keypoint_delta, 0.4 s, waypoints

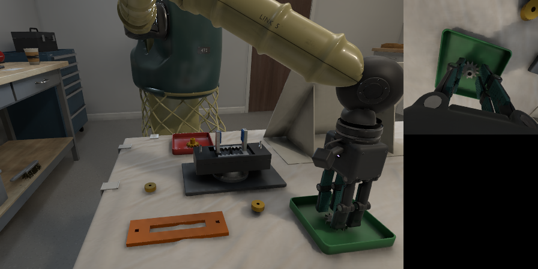R 251 302 367, 0 100 0, -15 0 99, 34. Base. Camera 334, 0 37 93, 100 1 0

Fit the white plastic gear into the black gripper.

R498501497499499513503499488 B500500500
